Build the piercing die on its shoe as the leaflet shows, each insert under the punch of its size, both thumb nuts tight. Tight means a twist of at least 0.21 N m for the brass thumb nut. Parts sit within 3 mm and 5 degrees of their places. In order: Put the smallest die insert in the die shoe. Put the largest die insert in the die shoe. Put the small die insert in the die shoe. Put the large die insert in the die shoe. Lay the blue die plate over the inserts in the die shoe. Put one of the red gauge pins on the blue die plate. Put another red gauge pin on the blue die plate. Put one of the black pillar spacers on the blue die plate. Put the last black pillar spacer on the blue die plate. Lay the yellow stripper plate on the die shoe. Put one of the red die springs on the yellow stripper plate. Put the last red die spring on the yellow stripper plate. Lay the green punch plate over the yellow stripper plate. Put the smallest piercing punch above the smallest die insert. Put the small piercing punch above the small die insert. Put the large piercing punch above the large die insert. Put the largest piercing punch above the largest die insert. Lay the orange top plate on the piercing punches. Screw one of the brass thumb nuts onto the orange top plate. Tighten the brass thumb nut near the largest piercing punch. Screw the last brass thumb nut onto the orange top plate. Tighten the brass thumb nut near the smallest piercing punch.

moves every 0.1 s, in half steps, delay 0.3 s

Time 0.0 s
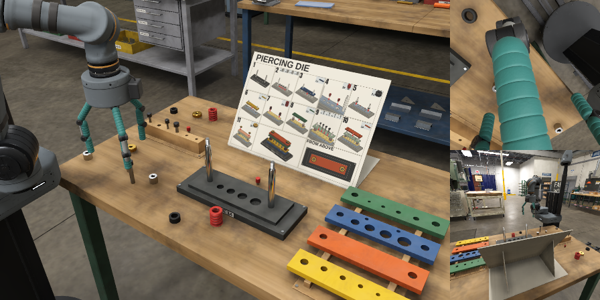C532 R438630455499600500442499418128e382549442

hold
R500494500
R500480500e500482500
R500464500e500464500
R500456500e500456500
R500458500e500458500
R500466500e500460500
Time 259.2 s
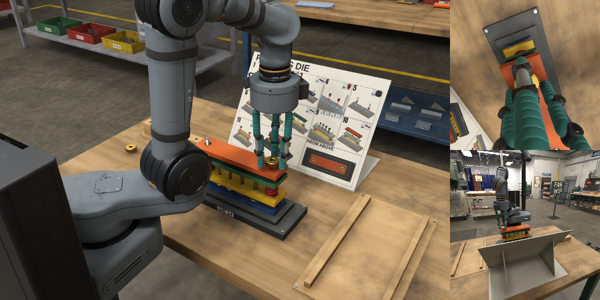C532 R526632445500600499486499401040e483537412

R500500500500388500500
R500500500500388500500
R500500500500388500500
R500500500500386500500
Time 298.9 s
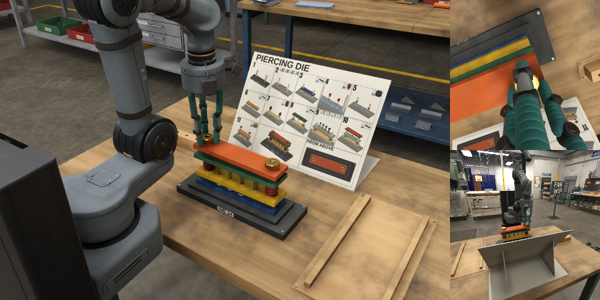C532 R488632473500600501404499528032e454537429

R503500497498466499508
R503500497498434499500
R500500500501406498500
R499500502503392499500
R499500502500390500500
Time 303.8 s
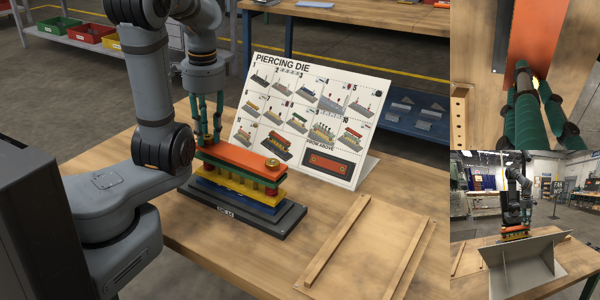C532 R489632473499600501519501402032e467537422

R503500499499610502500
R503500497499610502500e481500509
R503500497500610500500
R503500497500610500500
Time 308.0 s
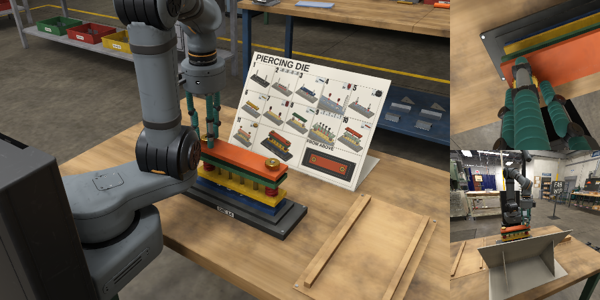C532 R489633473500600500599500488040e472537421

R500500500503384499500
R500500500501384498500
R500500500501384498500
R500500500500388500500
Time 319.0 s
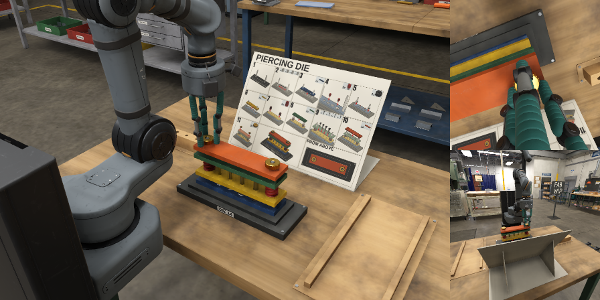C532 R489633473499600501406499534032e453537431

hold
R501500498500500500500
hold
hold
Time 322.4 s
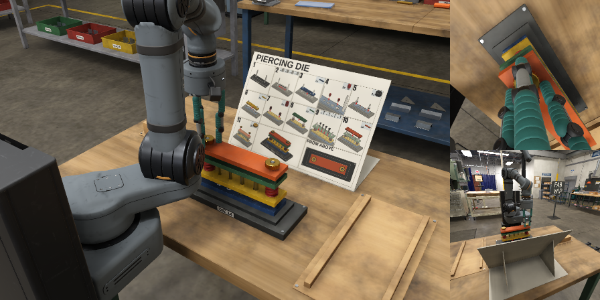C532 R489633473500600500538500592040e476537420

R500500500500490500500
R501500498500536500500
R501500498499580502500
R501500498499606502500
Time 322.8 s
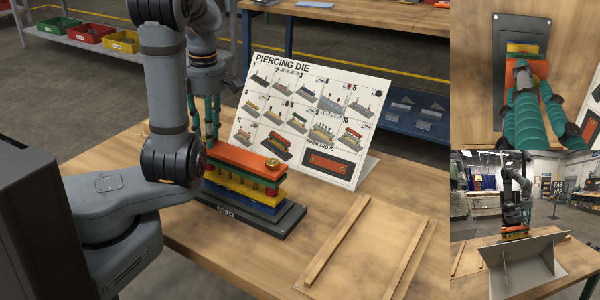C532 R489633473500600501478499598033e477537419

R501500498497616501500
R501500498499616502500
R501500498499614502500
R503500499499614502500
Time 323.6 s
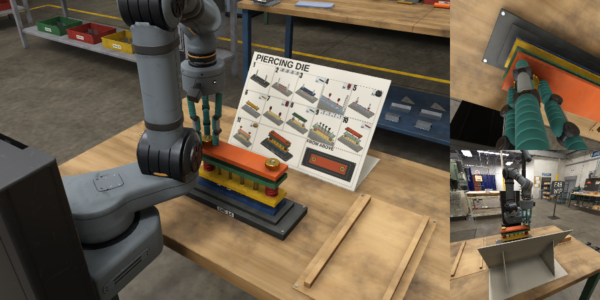C532 R489633473500600500590500543032e474537421

R501498498499614502500e488498504
R502498496499614502500
R503498497499616502500
R503498497499616502500
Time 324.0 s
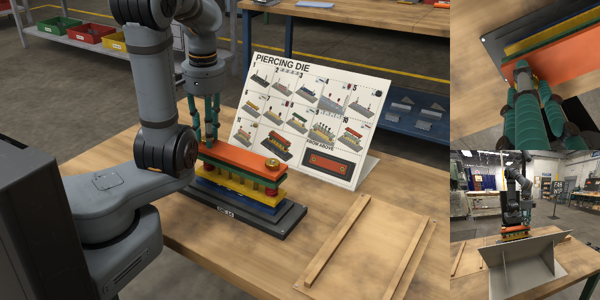C532 R489633473499600500592501460032e470537422

R503498497497614501500
R503498497497616501500
R503498497498616499500
R503498497500616500500
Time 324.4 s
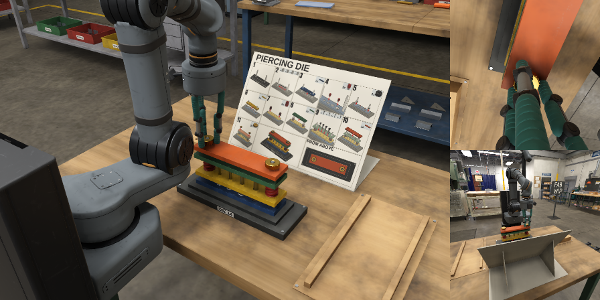C532 R489633473498600501531501405032e466537423

R503498497500616500500
R503498497497616501500
R503500497497614501500e479500515
R503500497498608499500
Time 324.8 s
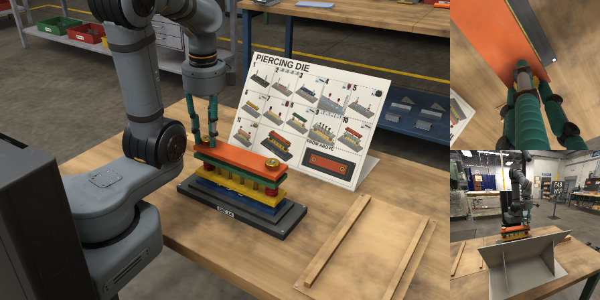C532 R489633473499600501449500414033e461537426

R503500497498594499500
R503500497497578501500
R503500497499564502500
R503500497500552500500
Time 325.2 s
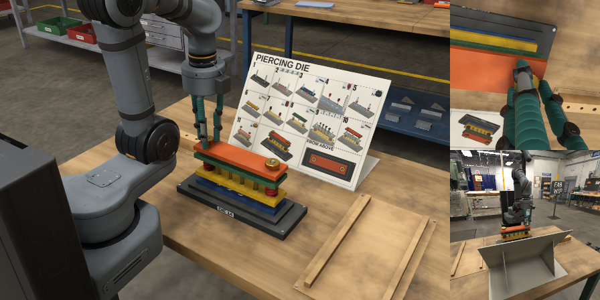C532 R489633473499600501402499480033e456537429

R503500497498540499500
R503500497498526499500
hold
hold
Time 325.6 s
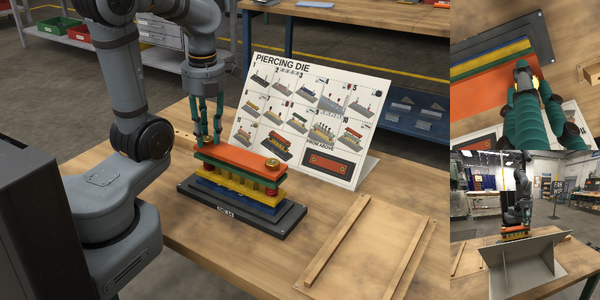C532 R488633473499600501404499529033e452537432

R503500497500504500500
R503500497500516500500
R503500497500526500500
R503500497498518499500
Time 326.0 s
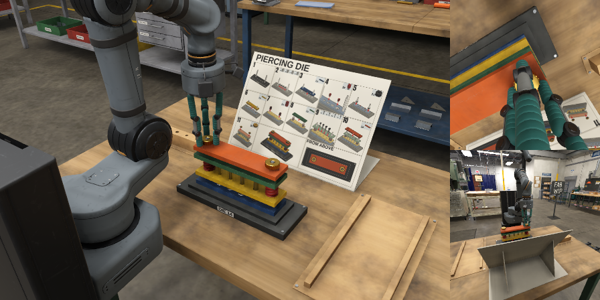C532 R488633473499600501408499539032e452537432

hold
R503500497500502500500
hold
hold
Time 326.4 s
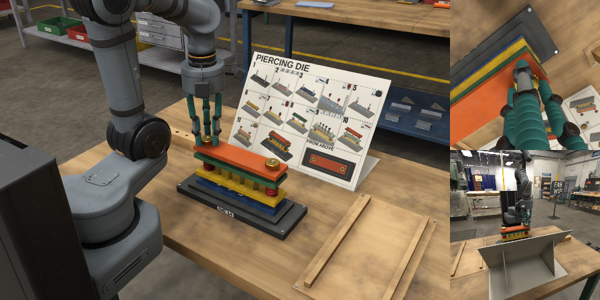C532 R488633474499600501414499550032e451537433

R501500498
hold
hold
hold
R500500500
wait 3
R501500498500498500514
R501500498500486500508
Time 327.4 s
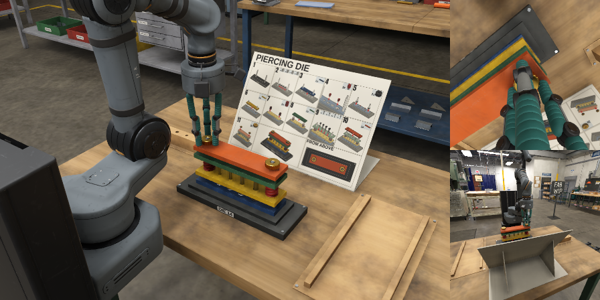C532 R488633474499600501414499551032e451537433

R503500497501468498500
R503500499501436498500
R500498500501406498500
R499498502500392500500
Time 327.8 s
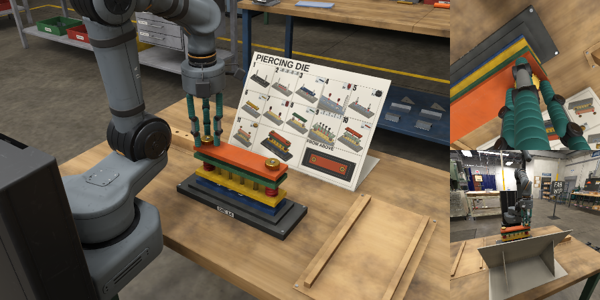C532 R489633473499600501411499545040e451537433

R499500502500394500500
R500500500501412498500
R500500500501438498460
R500500500500468500500
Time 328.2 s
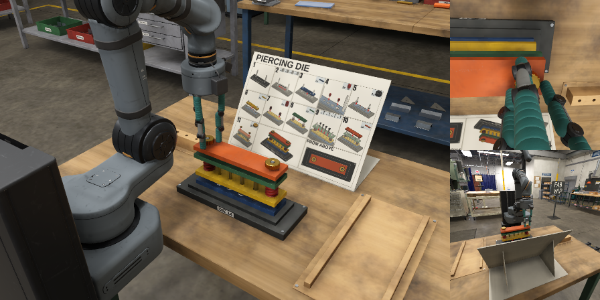C532 R489633473499600501403499477040e454537430

hold
hold
hold
hold
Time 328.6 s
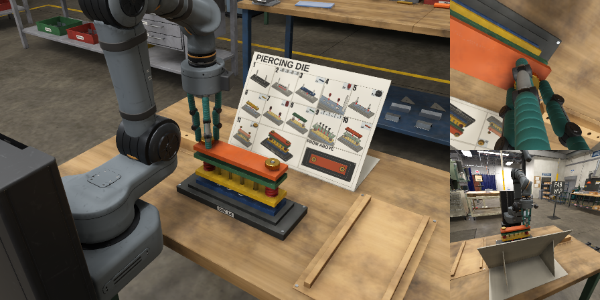C532 R489633473499600501419500442034e457537428

R503500499500500500500
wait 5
R503500499500514500500
R503500499500526500500
R503500499500534500500
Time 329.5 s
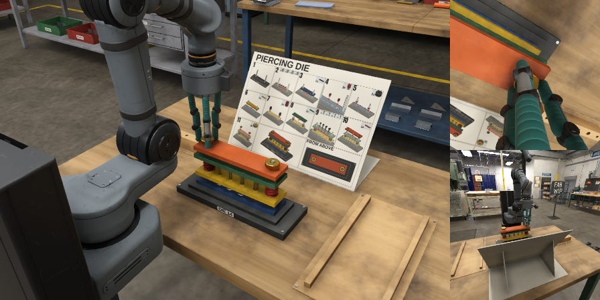C532 R489633473499600501419500442032e457537428

R500500500500498500500
hold
hold
hold
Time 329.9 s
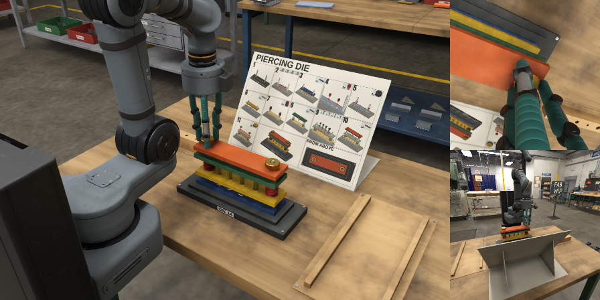C532 R489633473499600501412500452032e456537429

hold
hold
R500500500500512500500
R500500500500524500500
R500500500500532500500
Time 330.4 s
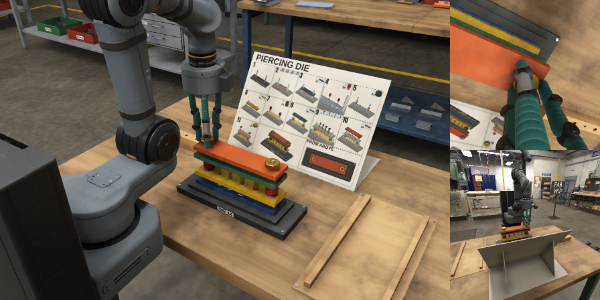C532 R489633473499600501415500448032e457537429

R500500500500492500500
hold
hold
R500500500500498500500
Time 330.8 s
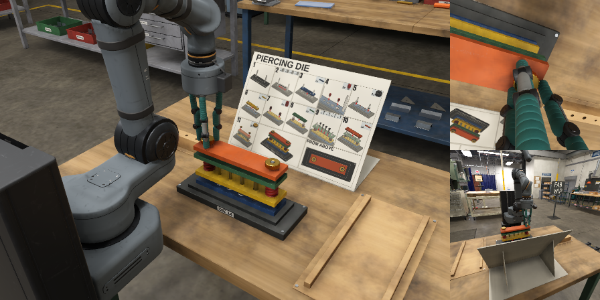C532 R488633474500600501409500458032e456537429

hold
R500500500500504500500
R500500500500516500500
R500500500500522500500
hold
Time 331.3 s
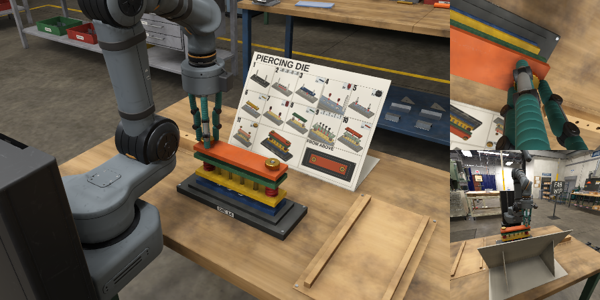C532 R489633473499600501413500450032e456537429

hold
R500500500500504500515
R500500500500504500507
hold
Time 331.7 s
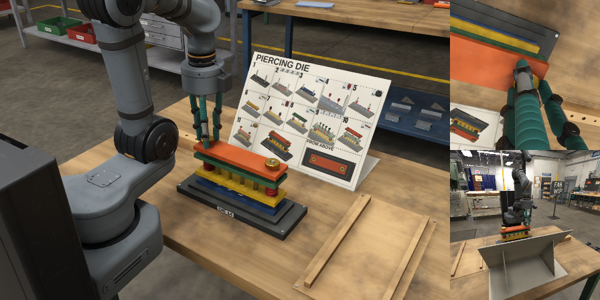C532 R489633474500600500409500457032e456537429

hold
hold
hold
R500486500
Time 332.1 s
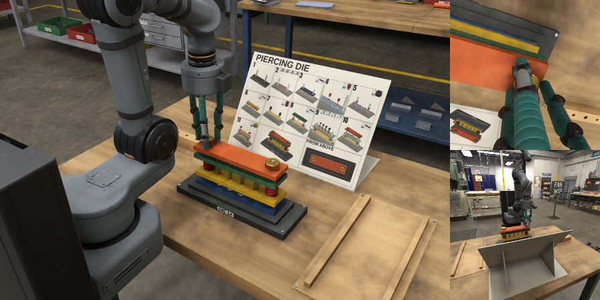C532 R489633474500600500409500459039e456537430

R500468500
R500442500
R498420499499500502540
R498408499499500502540
R500410500500500500540
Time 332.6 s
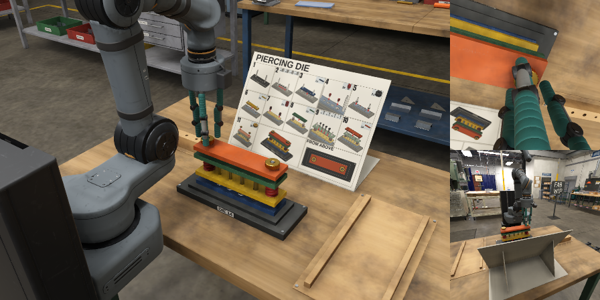C532 R489630474500600501409500459039e455537428

R500434500500498500540
R498460499499500502540
R500482500497500501540
R502494501497500501540
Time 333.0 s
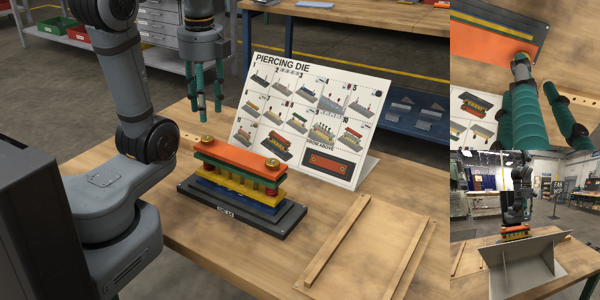C532 R489611474500600501409500459055e454538425

R500500500499500502540
R500502500500500500538
hold
hold
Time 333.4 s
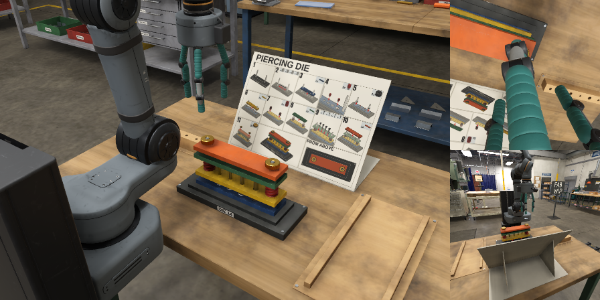C532 R489606474500600501409500459090e455538425

hold
hold
hold
hold
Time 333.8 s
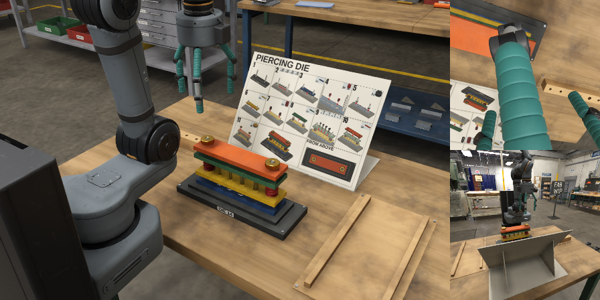C532 R489606474500600501409500459126e454538425

hold
hold
hold
hold
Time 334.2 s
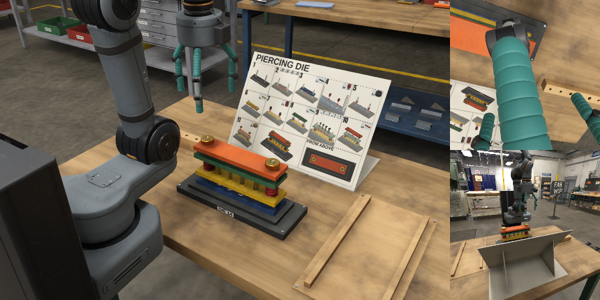C532 R489606474500600501409500459128e454538425

hold
hold
hold
hold
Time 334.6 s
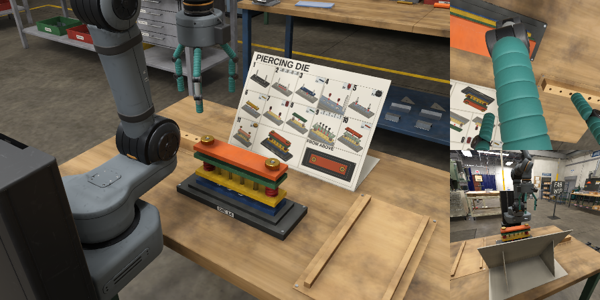C532 R489606474500600501409500459128e454538425

done
